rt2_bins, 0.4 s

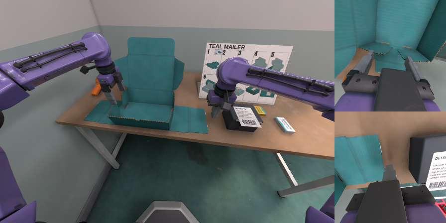R 488 -211 55, 3 -3 -100, -6 -100 3, 0. L 569 245 102, 5 -1 -100, -99 13 -5, 90. Base. Head 1 45. Camera 130 1 425, 71 1 -70, 1 -100 0

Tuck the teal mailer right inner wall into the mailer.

0 130 135 103 133 137 128 255 128 128 128 128 128 128 11 128 128 128 128 128
